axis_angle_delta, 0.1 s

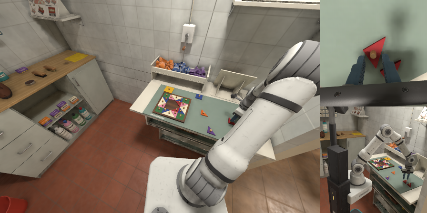R 443 -314 56, 0 0 -100, 66 -75 0, 29. Base. Camera 0 156 662, 64 5 -76, 8 -100 0

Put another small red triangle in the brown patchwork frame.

position: 0.0 0.1 -1.6
base: 0.0 0.0 0.0
